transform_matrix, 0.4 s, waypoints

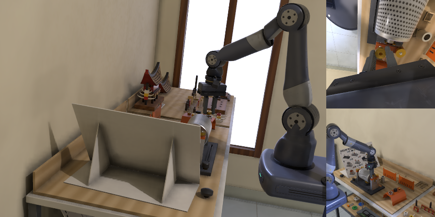R 402 -148 183, 1 0 -100, 89 45 1, 25. Base. Camera 350 1411 634, 15 -95 -28, -98 -18 9
matrix: -0.448 0.894 0.007 0.402 0.894 0.448 -0.003 -0.148 -0.006 0.005 -1.000 0.183; gripper: 0.025
base: 0.000 0.000 0.000

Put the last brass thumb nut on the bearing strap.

matrix: -0.448 0.894 0.003 0.402 0.894 0.448 -0.003 -0.147 -0.004 0.002 -1.000 0.179; gripper: 0.017
